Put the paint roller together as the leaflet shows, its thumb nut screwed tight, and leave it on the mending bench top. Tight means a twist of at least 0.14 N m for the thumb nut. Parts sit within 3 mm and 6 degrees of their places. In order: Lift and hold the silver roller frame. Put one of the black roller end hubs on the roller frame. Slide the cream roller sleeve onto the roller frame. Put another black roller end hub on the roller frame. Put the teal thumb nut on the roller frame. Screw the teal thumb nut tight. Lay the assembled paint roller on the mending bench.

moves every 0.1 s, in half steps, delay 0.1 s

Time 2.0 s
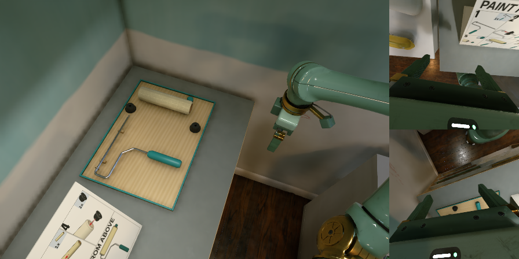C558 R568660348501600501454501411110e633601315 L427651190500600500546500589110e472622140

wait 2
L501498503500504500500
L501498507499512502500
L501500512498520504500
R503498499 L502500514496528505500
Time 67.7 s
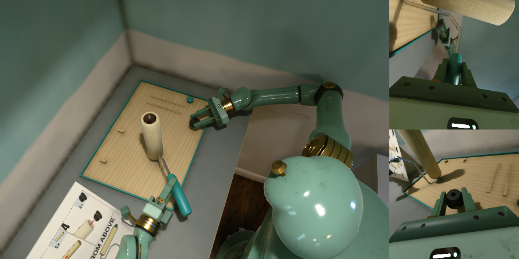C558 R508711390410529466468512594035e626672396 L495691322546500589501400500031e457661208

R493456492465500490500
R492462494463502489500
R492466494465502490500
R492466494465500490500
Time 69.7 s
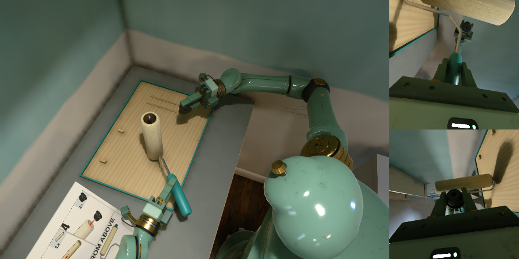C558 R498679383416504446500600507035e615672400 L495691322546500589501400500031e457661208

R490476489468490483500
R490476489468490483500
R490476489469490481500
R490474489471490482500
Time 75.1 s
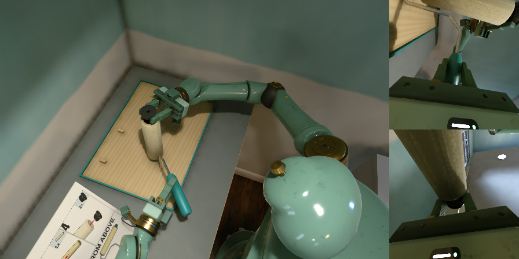C558 R473655357439468427577500436035e579678399 L495691322546500589500400500031e457662208

R503504499
hold
R501502498
R501504498
R501498498
R500498500
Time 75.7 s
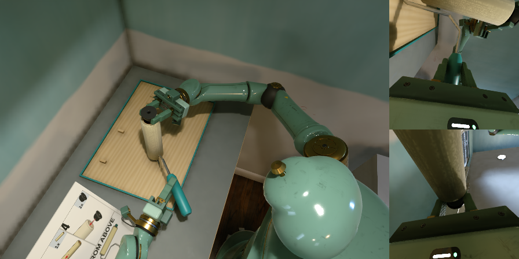C558 R473656356439468427577500436035e579678398 L495691322546500589501400500031e457662208

hold
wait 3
R501500498500500500529
hold
hold
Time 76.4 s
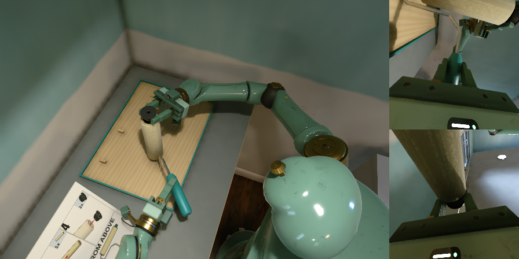C558 R473656356439468427577500436053e579678398 L495691322546500589501400500031e457662208

hold
R502498501
hold
hold
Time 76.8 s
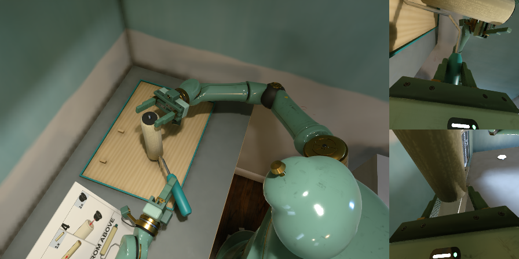C558 R473656357439468427577500436064e579678398 L495691322546500589501400500031e457662208

hold
R515498516506500501500
R530498534515502501500
R540498546523504502500
R539500548530504503500
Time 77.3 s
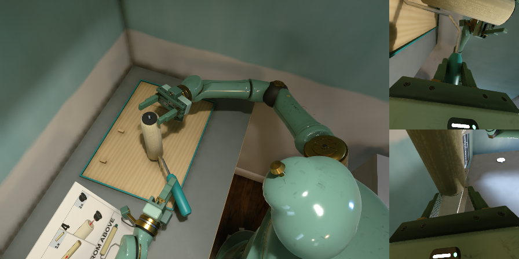C558 R476656360439471426576503436064e582676400 L495691322546500589500400500031e457662208

R531504541533504505500
R521506534534502507500
R516508527535502510500
R514510527537502511500
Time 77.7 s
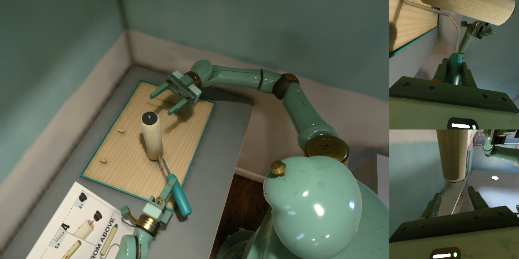C558 R482657369438486423574521436064e589670402 L495691322546500589501400500031e457662208

R513512524538502509500
R511512523536504508500
R508514521535504510500
R508514520535502510500
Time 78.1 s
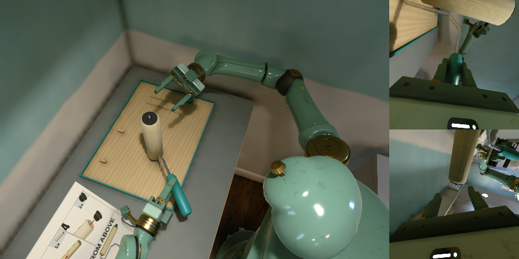C558 R485660375436502423570543443064e591666403 L495691322546500589501400500031e457662208

R507516519536502508500
R507516519538504509500
R505518518537504511500
R505516518535502510500
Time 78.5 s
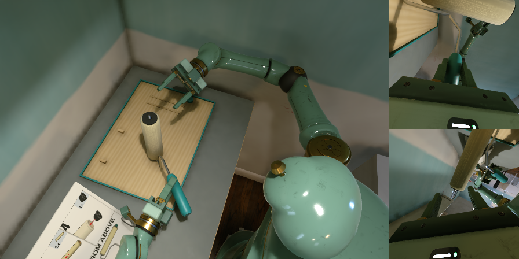C558 R486663379434517427565562456064e593663404 L495691322546500589500400500031e457662208

R505518518536502508500
R505518518536504508503
R505518518535504510500
R505518518535502510494
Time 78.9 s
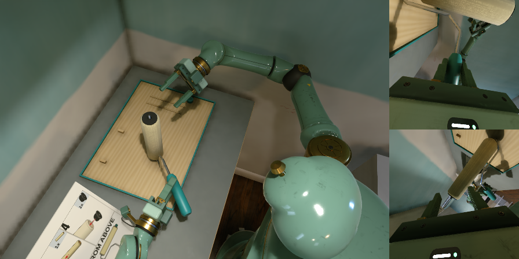C558 R487667383431531435559576473067e595661404 L495691322546500589500400500031e457662208

R504518520538502509500
R504518520536504508500
R505516522535504510500
R508516521535502510500
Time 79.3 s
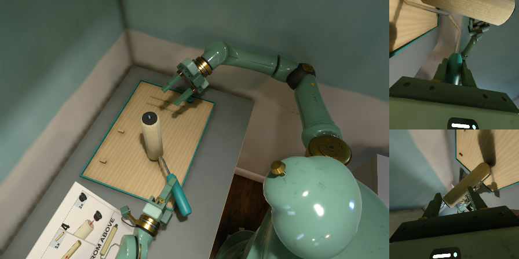C558 R488672387427541446553585494061e598659404 L495691322546500589500400500031e457662208

R510516520533494505500
R512518521531486499496
R510520520530480497500
R510520520531478495500
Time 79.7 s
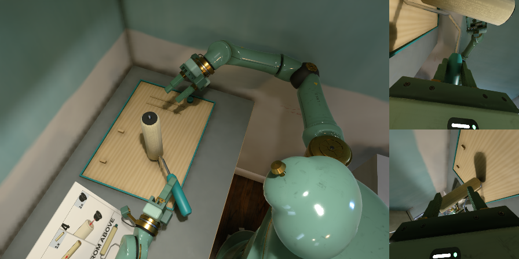C558 R489675391426549454549586514061e600658404 L495691322546500589501400500031e457662208

R512520521529478494500
R513520524529480494500
R513522524529480494500
R513524524531478495496
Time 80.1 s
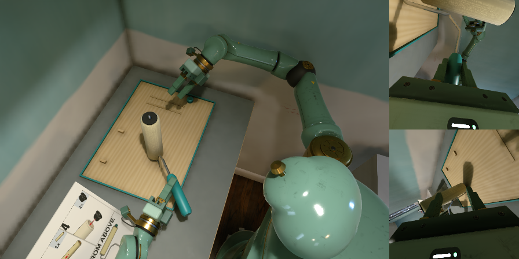C558 R492680397436563456546578543057e596656404 L495691322546500589501400500031e457662208

R513524524530478497500
R513524524529478496500
R513524524529478494500
R513524524529478494500
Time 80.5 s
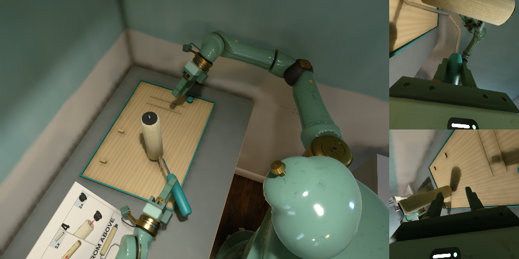C558 R494686402445574461539564566053e594655404 L495691322546500589501400500031e457662208

R513522524531478495500
R512522526531478495496
R510522525531478495500
R510524525529480494500e496486500
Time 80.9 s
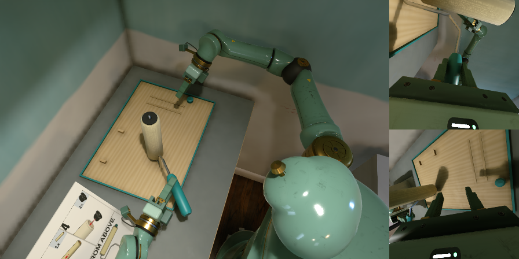C558 R497691406452582469530548582053e592653404 L495691322546500589501400500031e457662208

R511524523529480494500
R510522525529478494500
R511520523529478496500
R511520523530478497496
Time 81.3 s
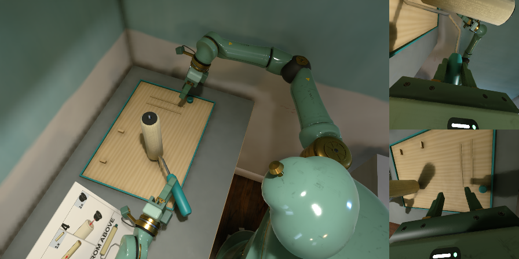C558 R499697413461590483515525596049e590651404 L495691322546500589500400500031e457662208

R509522522531478495500
R508522521529478494496
R509522518520474492500
R511522514510470489500
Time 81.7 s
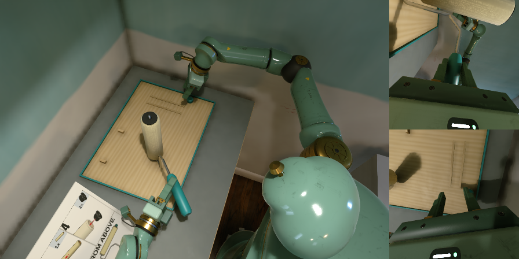C558 R501702418465594497499503600044e591651404 L495691322546500589500400500031e457662208

R511522514507466486500
R511522514507466486500
R509520513507466486500
R510520511505466485500
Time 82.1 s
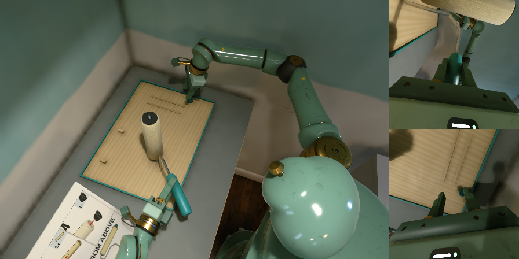C558 R503707421475597496475498597044e586651404 L495691322546500589500400500031e457662208

R509520513505468485500
R507520512507468486500
R509520513507466486500
R509520513507466486500
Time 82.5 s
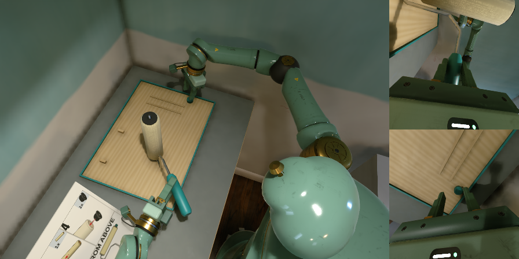C558 R505711424487599495452498588044e580651403 L495691322546500589501400500031e457662208

R508518511506470487500
R509516509505474489500
R507512508504480491500
R504508506503486495500
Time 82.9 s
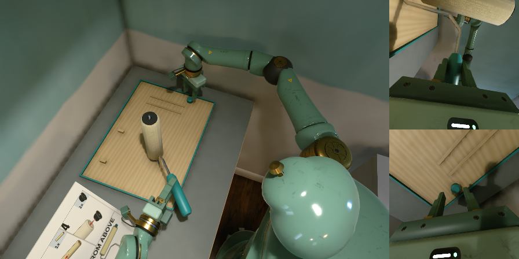C558 R507715427497600498433500575044e575651401 L495691322546500589500400500031e457662208

R501504503502492496500
hold
hold
hold
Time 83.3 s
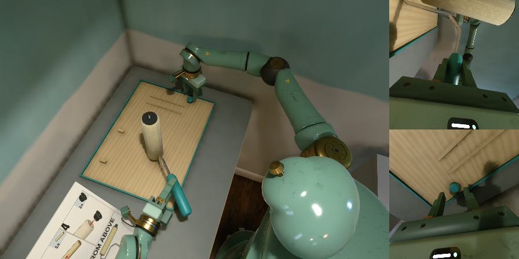C558 R507717428501600499428501570044e573651401 L495691322546500589500400500031e457662208

R501506498500500500496
R501516498
R501524498
R501526498
R500526500
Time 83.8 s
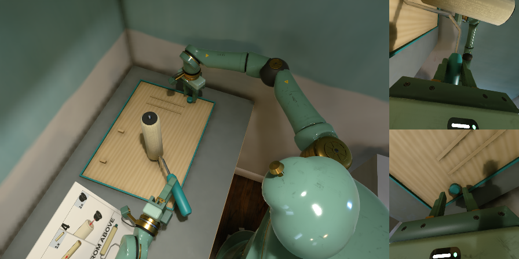C558 R507720427501600499428501570040e573652401 L495691322546500589501400500031e457662208

R500526500
R500520500
R500514500
R500506500
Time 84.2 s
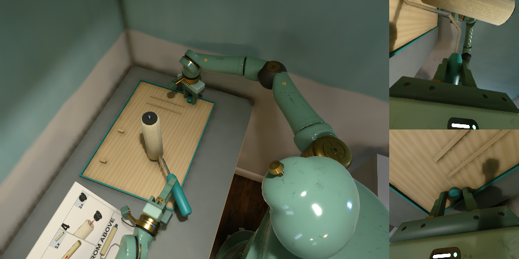C558 R507726427501600499428501570040e572655401 L495691322546500589501400500031e457662208

hold
hold
R503498499502500501460
hold
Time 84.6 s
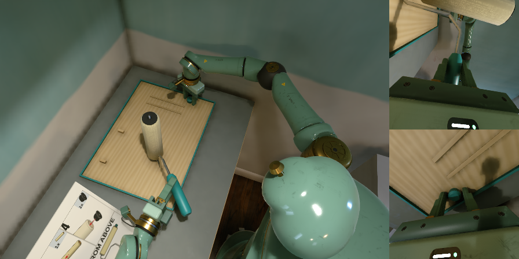C558 R507726428501600499428501570040e572656400 L495691322546500589501400500031e457662208

hold
R500500500
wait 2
R501478498
R501456498498500499500
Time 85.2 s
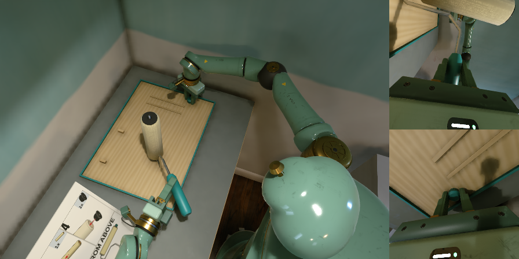C558 R507727428500600500428501570026e572656401 L495691322546500589501400500031e457662208

R500434496
R497424492
R497418488
R496418485
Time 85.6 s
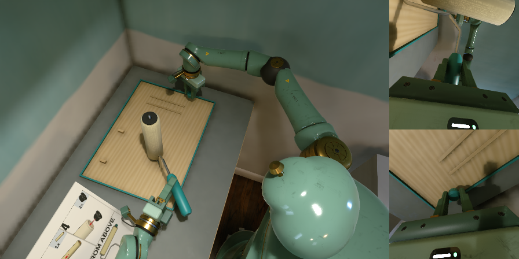C558 R507714427500600499428501570026e573650401 L495691322546500589500400500031e457662208

R492420479
R489422472
R485422466
R483424461
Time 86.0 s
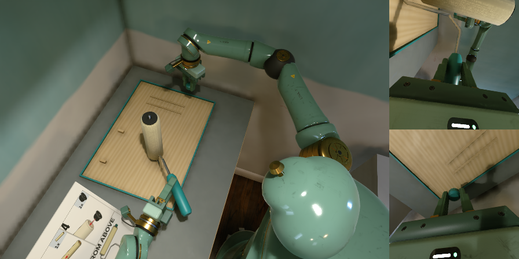C558 R505697422500600499428501570026e573641400 L495691322546500589500400500031e457662208

R483426456
R481428451
R481430447
R480434444
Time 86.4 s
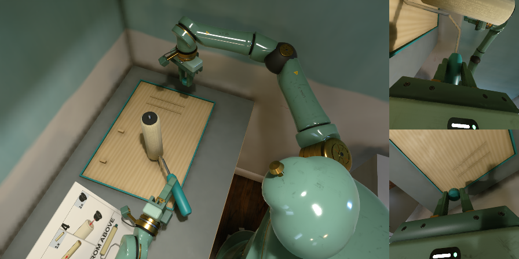C558 R501681413501600499428501570026e571633397 L495691322546500589501400500031e457662208

R479438446
R477440445
R476440444
R477438442
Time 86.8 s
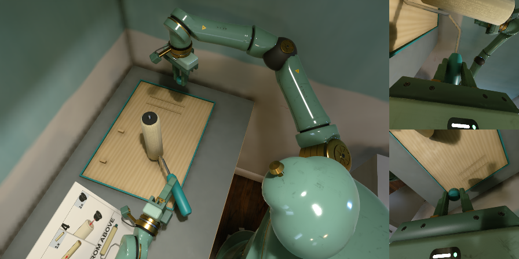C558 R497668402501600499428501570026e567625392 L495691322546500589500400500031e457662208

R476442438
R475448432
R474460430
R471474431
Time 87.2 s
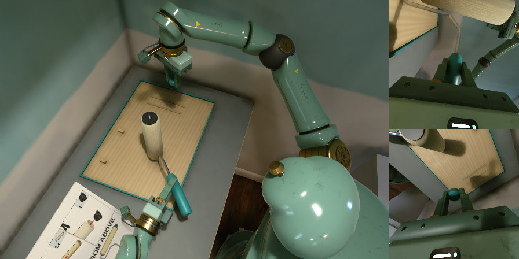C558 R491656388501600499428501570026e561618385 L495691322546500589501400500031e457662208

R467486429499500502500
R467494429
R470500433
R473502441
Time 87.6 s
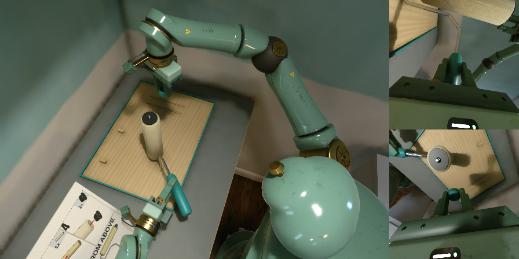C558 R485652373500600499428501570026e554616379 L495691322546500589500400500031e457662208

R479504452
R485502466
R493500483
R498500495
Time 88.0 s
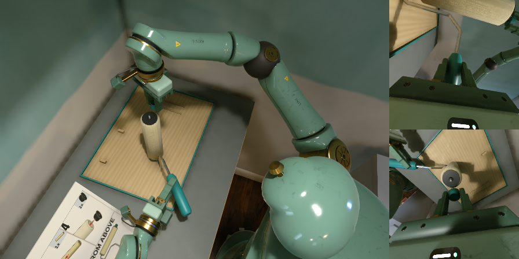C558 R480653363500600499428501570026e549616375 L495691322546500589500400500031e457662208

R501500498
hold
R501498498
R498500495
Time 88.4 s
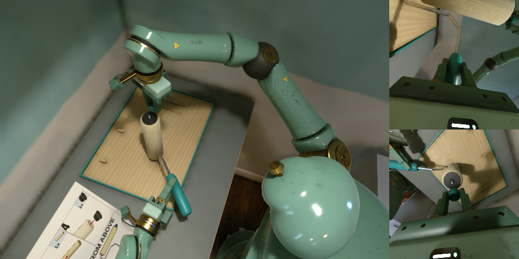C558 R479653362500600498428501570026e548616374 L495691322546500589500400500031e457662208

R494504490
R489508486
R488508483
R489508486
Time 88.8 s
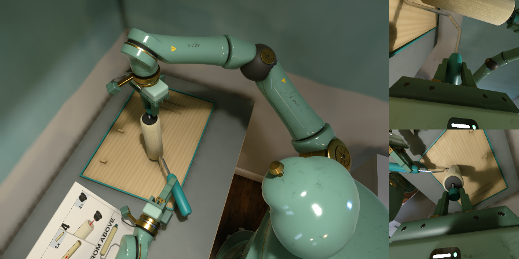C558 R477655360500600499428501570026e547616373 L495691322546500589500400500031e457662208

R494504490
R497502496
hold
hold
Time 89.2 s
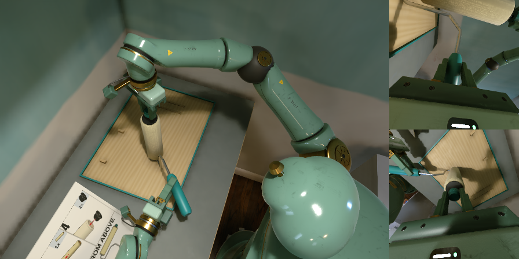C558 R476656358500600498428501570026e545617372 L495691322546500589500400500031e457662208

hold
R501498498
hold
R499500497
R501502498
R501502498
R501502498
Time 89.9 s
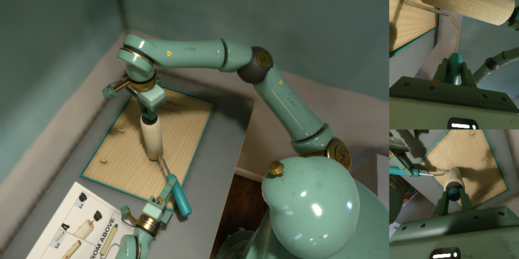C558 R476656358500600498428501570026e545617372 L495691322546500589500400500031e457662208

R500502500
R502502501
hold
R503502499
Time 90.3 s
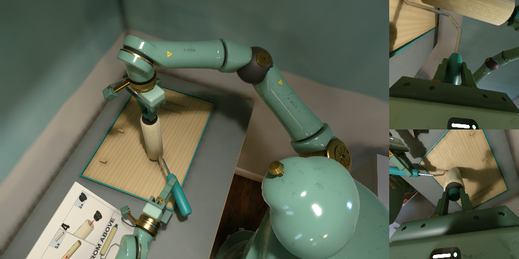C558 R476657358500600498428501570026e545618372 L495691322546500589500400500031e457662208

hold
R501502498
hold
R501502498
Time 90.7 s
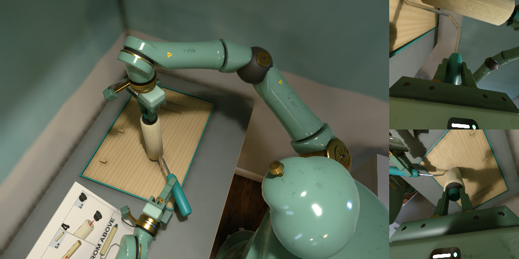C558 R476657358500600498428501570026e545618372 L495691322546500589500400500031e457662208

hold
R503502499
R503504499
hold
R500502500
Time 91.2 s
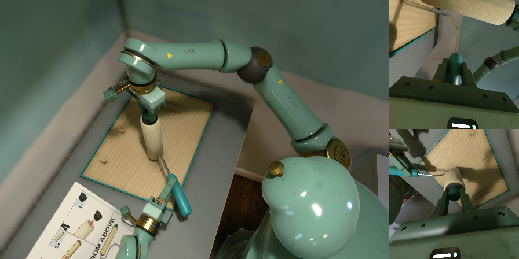C558 R476658358500600499428501570026e545618373 L495691322546500589500400500031e457662208

hold
hold
R503502499
hold
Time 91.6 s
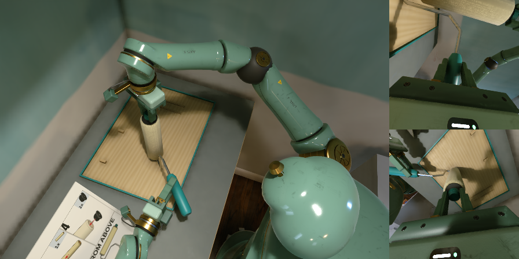C558 R476659358500600499428501570026e545619373 L495691322546500589500400500031e457662208

R501502498
R501500498
hold
hold
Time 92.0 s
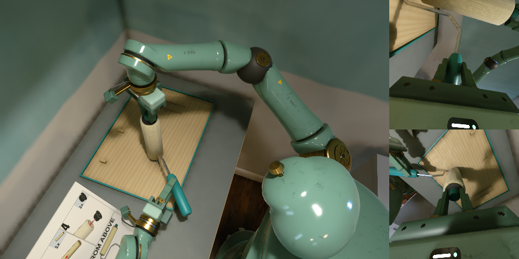C558 R476659358500600499428501570026e545619373 L495691322546500589500400500031e457662208

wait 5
R501498498498508499500
R501500498498528499500
R501500498498550499500
R503500499498568499500
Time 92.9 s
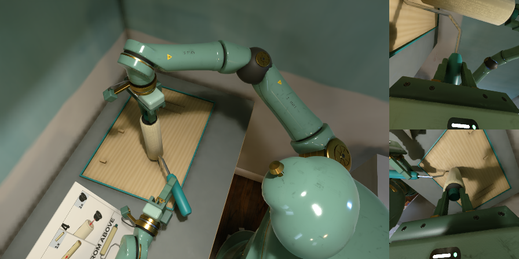C558 R476659358500600499435501576026e544619373 L495691322546500589500400500031e457662208

R503502499498584499500
R501502498498598499500
R501500498498604499500
R501500498498608499500
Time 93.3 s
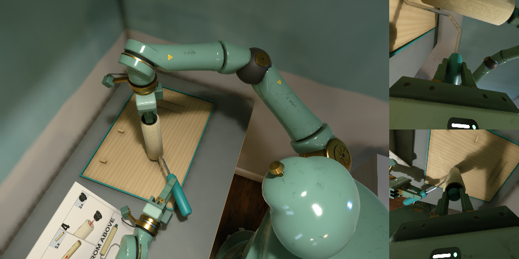C558 R475659358499600499489501599026e544620374 L495691322546500589500400500031e457662208

R502502496497610501500
R502500496497608501500
R501500498498608499500
R501500498498608499500
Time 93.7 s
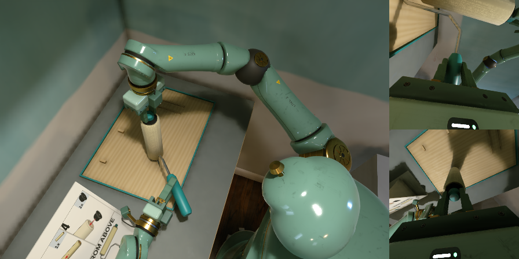C558 R475659358498600500564501577026e544622374 L495691322546500589500400500031e457662208

R502502496499608502500
R502500496499608502500
R501500498497608501500
R499500497497608501500
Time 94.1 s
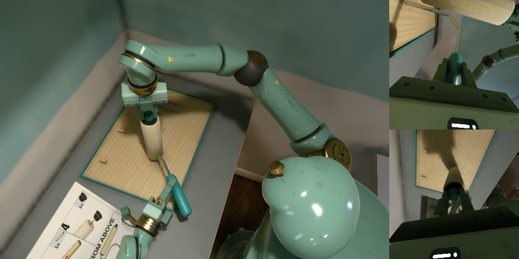C558 R475659358499600501598501518026e543623375 L495691322545500589500400500031e457662208

R501500498500610500500
R501502498500610500500
R501500498499608502500
R501500498500608500500
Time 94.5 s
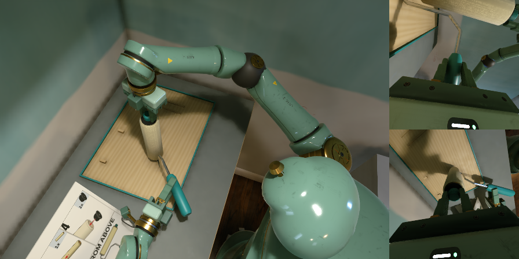C558 R475659359500600502575501434026e542625375 L495691322545500589500400500031e457663208

R501500498500608500500
R501500498500608500500
R503502499497600501500
R501502498497580501500
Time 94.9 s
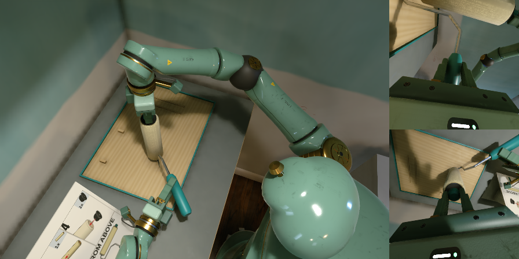C558 R475659359501600502505502400026e541628375 L495691322545500589500400500031e457663208

R501500498498552499500
R501500498498524499500
hold
hold
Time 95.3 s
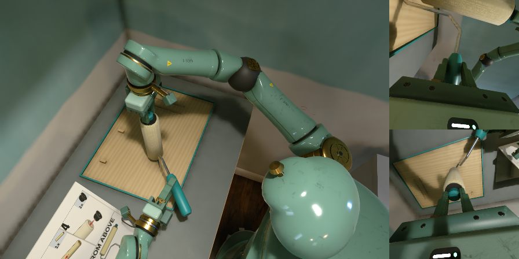C558 R475659359502600501464502407026e541629375 L495691322545500589500400500031e457662208

hold
R499500497500500500505
hold
R500500500
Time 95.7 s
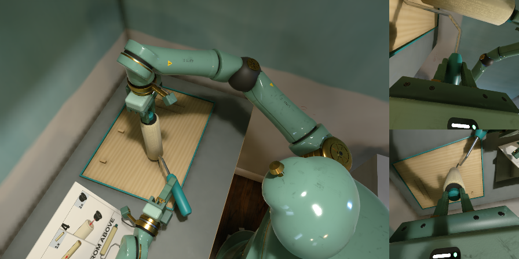C558 R475659359502600501464502407027e541629375 L495691322545500589500400500031e457663208

hold
hold
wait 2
R501500498498500499500
hold
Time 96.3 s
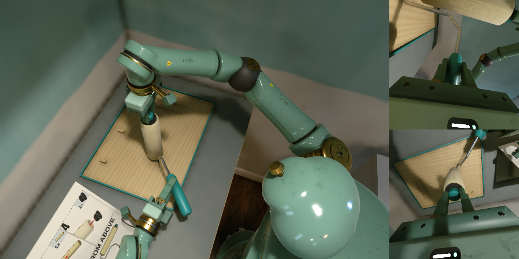C558 R475659359502600501464502407027e541629375 L495691322545500589500400500031e457662208

hold
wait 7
R501498498500500500515
hold
hold
